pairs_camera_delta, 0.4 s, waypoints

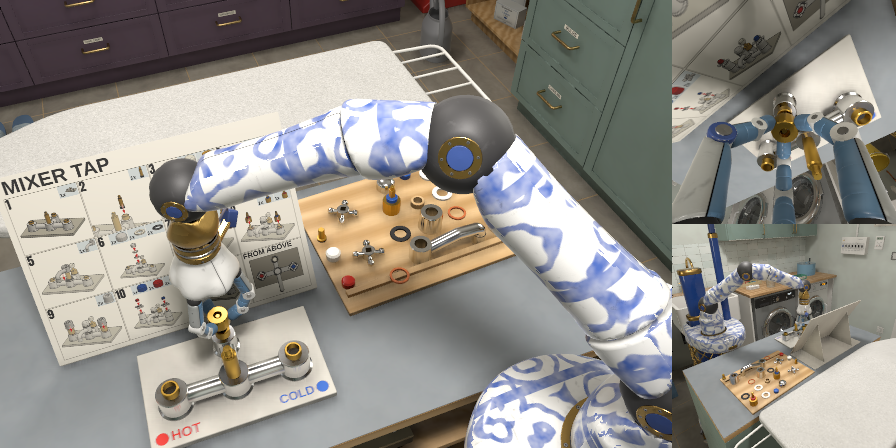R -173 132 911, 2 68 73, 69 52 -50, 24, tips 0 -20 146, 18 11 146, -17 10 146. Base. Camera 853, -3 -68 -73

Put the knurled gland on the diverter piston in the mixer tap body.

position x=+0 y=+3 z=+4 grip=-14 thumb thumb_x=+0 thumb_y=+21 thumb_z=-12 index index_x=-27 index_y=-15 index_z=-18 middle middle_x=+28 middle_y=-13 middle_z=-18
